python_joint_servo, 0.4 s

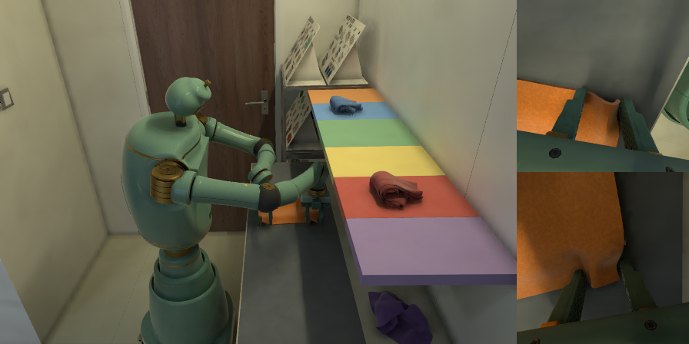R joints 89 6 -91 60 116 -102 -4, 566 -26 866, -4 0 -100, 100 0 -4, 40. L joints 76 6 -86 105 107 -121 50, 371 -40 866, 5 0 -100, -100 -4 -5, 40. Torso joints 289. Base. Camera 408 -1250 1767, -4 87 -49, 100 3 -3
right.servo_j([1.555, 0.101, -1.584, 1.050, 2.018, -1.779, -0.066])
right.gripper.move(0.040)
left.servo_j([1.332, 0.113, -1.493, 1.839, 1.868, -2.110, 0.868])
left.gripper.move(0.040)
torso.move(0.289)
base.move(0.000, 0.000, 0.000)

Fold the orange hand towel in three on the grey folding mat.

right.servo_j([1.551, 0.113, -1.591, 1.085, 2.012, -1.774, -0.046])
right.gripper.move(0.029)
left.servo_j([1.327, 0.114, -1.485, 1.811, 1.868, -2.107, 0.838])
left.gripper.move(0.028)
